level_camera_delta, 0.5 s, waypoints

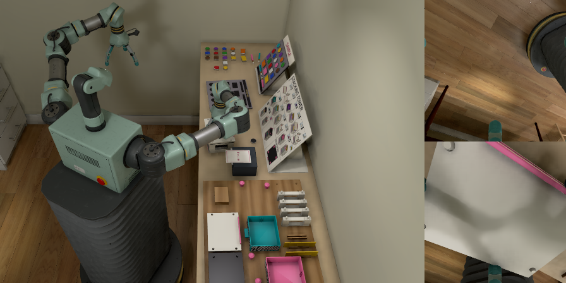R 62 1311 1291, -1 100 0, 14 0 -99, 142, tips 0 -80 147, 71 41 146, -71 41 146. L -416 1083 1534, 0 100 0, 88 0 -48, 142, tips 0 82 147, 71 -41 147, -71 -41 147. Base. Camera 1391, 2 74 67, 100 -2 0

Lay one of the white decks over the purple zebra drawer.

R500504500500501500500t500498500i501501500m498501499 L500500499500500500500 B500500500
